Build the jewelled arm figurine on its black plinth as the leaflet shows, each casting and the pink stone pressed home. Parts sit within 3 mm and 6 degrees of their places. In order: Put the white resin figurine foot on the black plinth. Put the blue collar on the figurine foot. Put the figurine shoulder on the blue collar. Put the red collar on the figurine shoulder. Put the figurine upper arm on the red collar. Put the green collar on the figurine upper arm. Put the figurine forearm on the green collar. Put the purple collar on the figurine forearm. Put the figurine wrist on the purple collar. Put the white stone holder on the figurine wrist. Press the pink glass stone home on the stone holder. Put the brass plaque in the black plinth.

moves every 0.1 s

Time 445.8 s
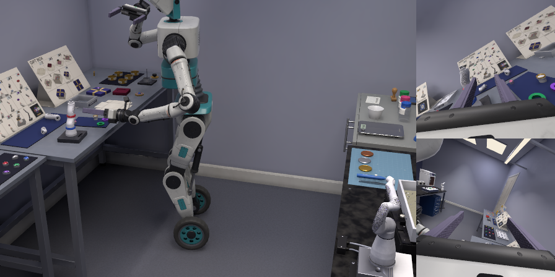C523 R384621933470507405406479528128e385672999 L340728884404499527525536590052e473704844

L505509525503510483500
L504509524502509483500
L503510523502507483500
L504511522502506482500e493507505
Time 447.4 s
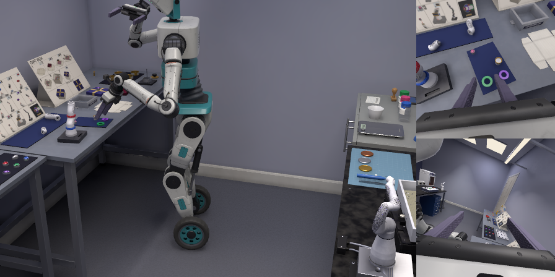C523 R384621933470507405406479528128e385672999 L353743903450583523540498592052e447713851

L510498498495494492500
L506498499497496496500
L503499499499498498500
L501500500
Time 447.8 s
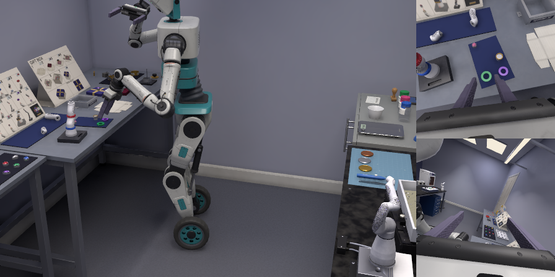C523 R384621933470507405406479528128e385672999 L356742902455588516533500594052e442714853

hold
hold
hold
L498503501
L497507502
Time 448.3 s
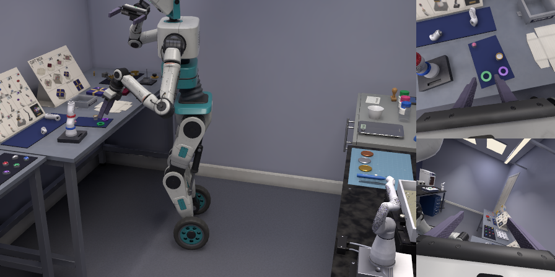C523 R384621933470507405406479528128e385672999 L356742903456588516533500594052e442714853

L494513503500501500500
L492517504
L492517504
L493515503
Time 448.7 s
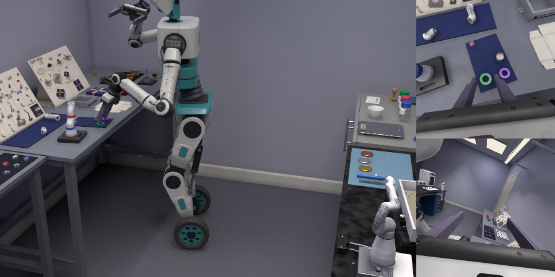C523 R384621933470507405406479528128e385672999 L353749904456588516534500594052e442715855

L494513502
L495510502
L497507501
L498504501
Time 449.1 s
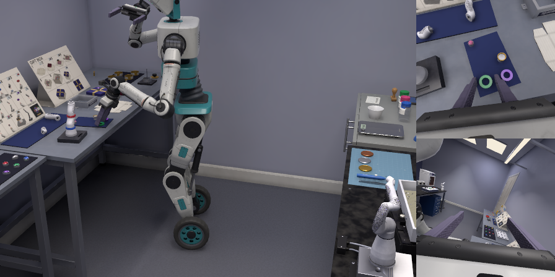C523 R384621933470507405406479528128e385672999 L351754905456588516534500594052e442716856

hold
hold
hold
L500500499500500500460
L500500499500500500460
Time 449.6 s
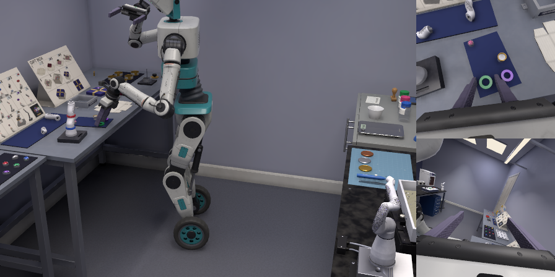C523 R384621933470507405406479528128e385672999 L350754905456588516534500594052e442716856

L500501500500500500460
hold
L500500500500500500463
L500500500
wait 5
L500496500
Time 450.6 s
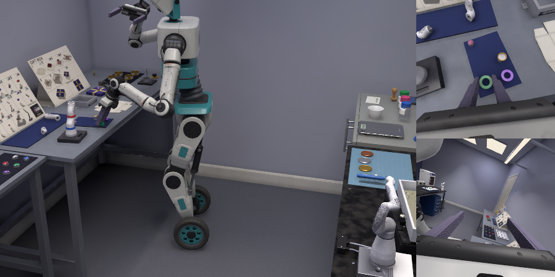C523 R384621933470507405406479528128e385672999 L350754905456588516534500594037e442716856

L500491500
L498482498
L495474496500501501500
L491466492501501502500e486494495
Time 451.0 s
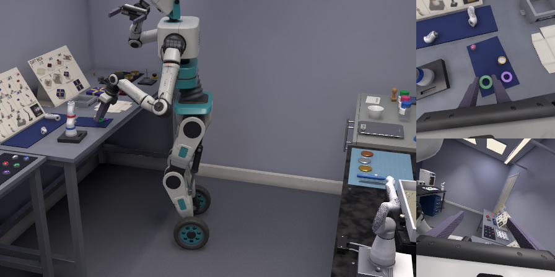C523 R384621933470507405406479528128e385672999 L349747904455588516535500594037e439715855

L488460488502501502500e483492494
L484457483502501502500e479489492
L481456481502500502500e477486492
L480457479501499502500e475485493
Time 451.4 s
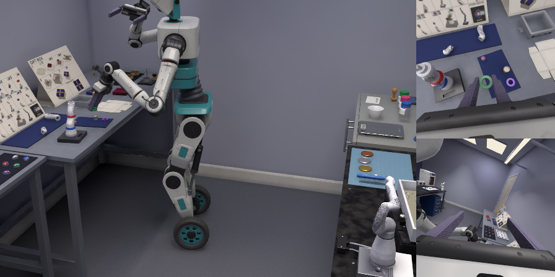C523 R384621933470507405406479528128e385672999 L343728897452586520535498593037e430710852

L479458478501498502500e474482492
L477460476501497501500e473473484
L476461473500495500500e474468482
L477466471499493499500e477466483
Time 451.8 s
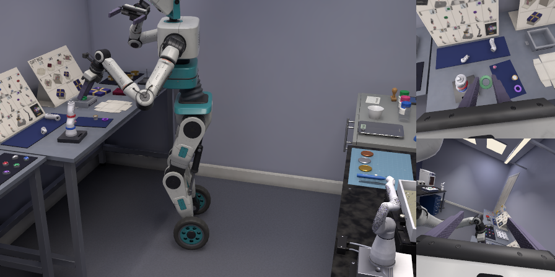C523 R384621933470507405406479528128e385672999 L333710887450585518531498595037e418699846

L478472470499492498500e480470488
L481483470499491497500e485475491
L484494474498491497500e491480492
L489504481498493498500e496489495
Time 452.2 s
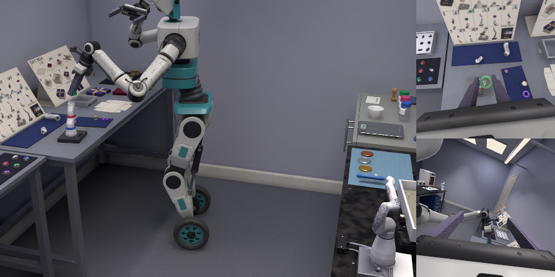C523 R384621933470507405406479528128e385672999 L325702874453588510519499598037e411688841

L494509488499495499500
L498510495
L500508499
L500503500499500500500
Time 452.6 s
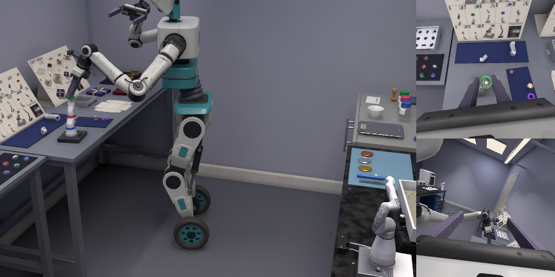C523 R384621933470507405406479528128e385672999 L323706871453588507514499599037e412688841

L500501500
hold
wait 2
L500501501
L500503501501500500500
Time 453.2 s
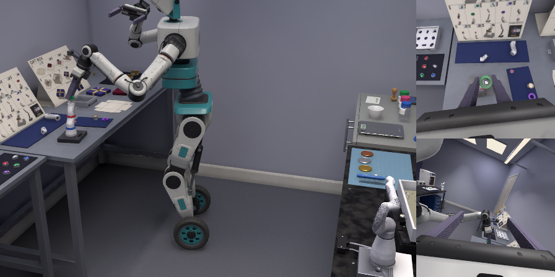C523 R384621933470507405406479528128e385672999 L323706871453588507514500599037e412688841

L501506501
L501508500
L500509500
L500509500
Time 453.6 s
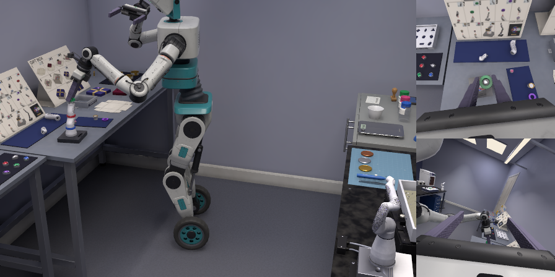C523 R384621933470507405406479528128e385672999 L324710871453588507514499599037e414689840

L500508500
L500506500
L500503500501500499500
hold
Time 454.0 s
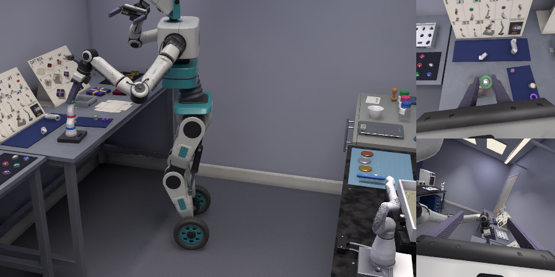C523 R384621933470507405406479528128e385672999 L324712871454588508514499599037e415690840

L500500500500500500500
hold
hold
L500500500500500500511
hold
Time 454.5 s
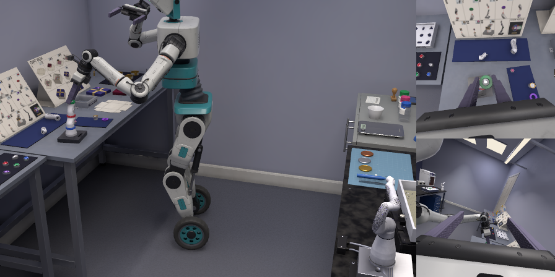C523 R384621933470507405406479528128e385672999 L324712871454588508514499599037e415690840

hold
hold
hold
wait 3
L501497500
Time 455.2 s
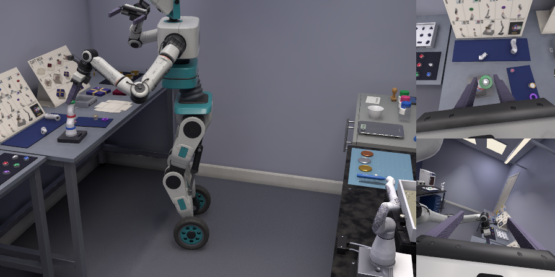C523 R384621933470507405406479528128e385672999 L324712871454588508514499599048e415690840

L501493500
L499489501
L496487504
L489488510501501500500
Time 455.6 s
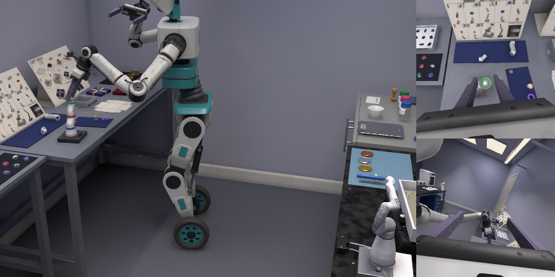C523 R384621933470507405406479528128e385672999 L322707872454588508514499599048e412688841

L482492516502501500500
L474502524502501500500
L469511530502502500500
L469518534
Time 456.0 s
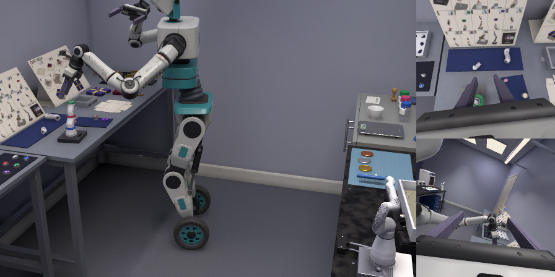C523 R384621933470507405406479528128e385672999 L311709883455588512517495598048e402687849

L472522535500501502500
L475526536e487511529
L477528536
L478530537499500502500
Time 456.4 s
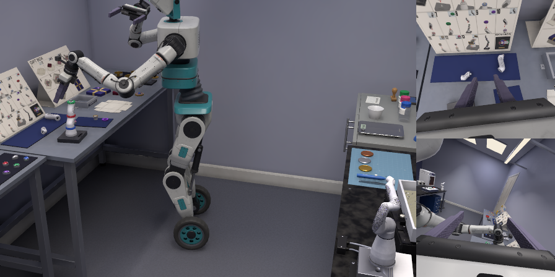C523 R384621933470507405406479528128e385672999 L300721899454588512518496598048e395690862

L480531536
L482533536499500502500
L483533535499500502500
L485530532499499502500e493501523
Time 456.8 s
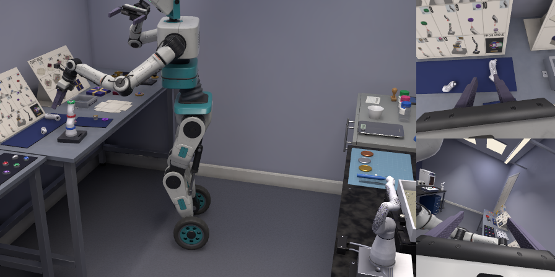C523 R384621933470507405406479528128e385672999 L292735914452587510518498598048e390693874

L488526526499499502500e493498518
L492519518499500502500e495498513
L495512512499500501500e497498508
L498505505e498498503
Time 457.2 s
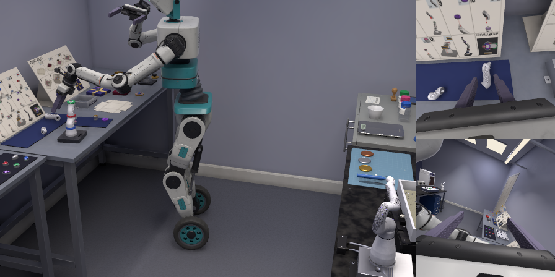C523 R384621933470507405406479528128e385672999 L288742922451587508517501599048e388691881

L500502502
hold
hold
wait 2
L498503500500500500493
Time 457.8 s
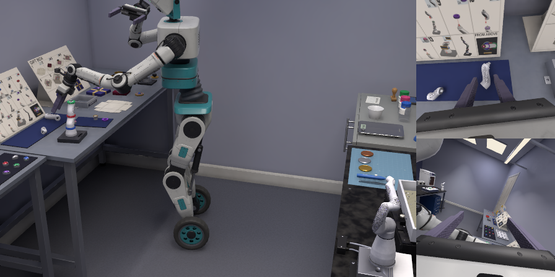C523 R384621933470507405406479528128e385672999 L288742922451587508517500599048e388691881

L496507501
L494513502
L491516502
L491516502e496494507
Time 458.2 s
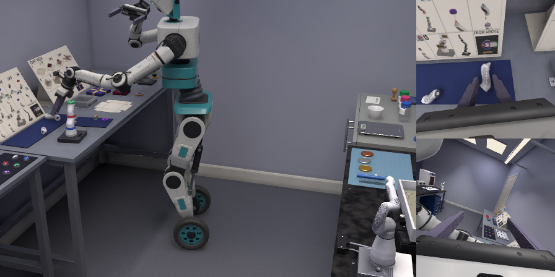C523 R384621933470507405406479528128e385672999 L286747922451587508517500599041e387691885

L492514502e495493505
L493512500e497495506
L494509501e498498509
L496506501
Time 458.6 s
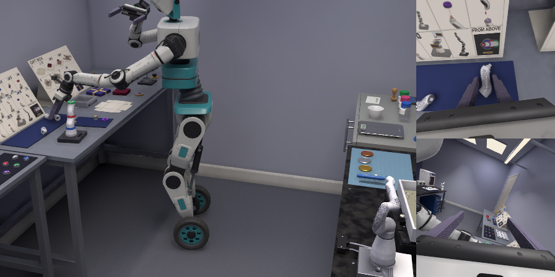C523 R384621933470507405406479528128e385672999 L283753923451587508517500599041e385688888

L498504501
L499502500
hold
hold
L500500500
L500500500500500500460
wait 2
